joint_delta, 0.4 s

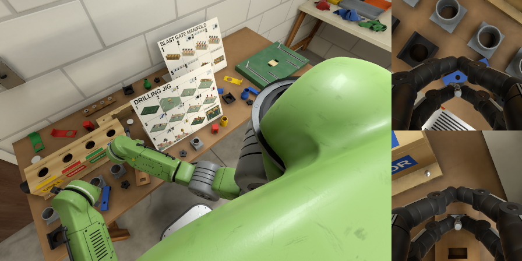R joints -31 -12 50 57 131 94 -64, 530 -29 54, 41 -16 -90, -37 -93 0, 0, tips 19 -5 146, 18 6 146, -18 10 146, -18 -8 146. L joints -11 -50 60 98 127 109 -82, 407 211 139, 37 24 -90, 56 -83 0, 0, tips 18 6 146, 18 -6 146, -18 -8 147, -18 10 147. Torso joints 842. Base. Camera 85 -40 813, 40 -31 -86, -61 -79 0

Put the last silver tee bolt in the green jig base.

R499495509505496511493500t500507496i500489495m500486494r500513494 L500499500501500500500500t500493496i500511494m500515493r500486493 B500500500
